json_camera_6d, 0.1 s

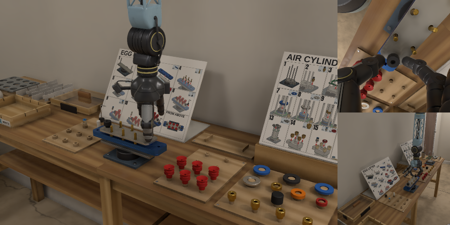R -60 55 1185, 1 93 36, 4 -36 93, 32, tips 0 -29 176, 30 116 164, 0 26 178, -30 125 157. Base. Camera 1381, -1 -93 -36
{"arm": {"position": [-0.060, 0.055, 1.185], "rotation": [-0.999, -0.007, 0.041, 0.040, -0.362, 0.931], "gripper": 0.032, "thumb": [0.000, -0.029, 0.176], "index": [0.030, 0.116, 0.164], "middle": [0.000, 0.026, 0.178], "ring": [-0.030, 0.125, 0.157]}, "base": [0.000, 0.000, 0.000]}

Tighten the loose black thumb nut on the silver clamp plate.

{"arm": {"position": [-0.060, 0.055, 1.185], "rotation": [-0.999, -0.007, 0.042, 0.042, -0.362, 0.931], "gripper": 0.024, "thumb": [0.000, -0.025, 0.176], "index": [0.030, 0.125, 0.157], "middle": [0.000, 0.022, 0.178], "ring": [-0.030, 0.124, 0.158]}, "base": [0.000, 0.000, 0.000]}
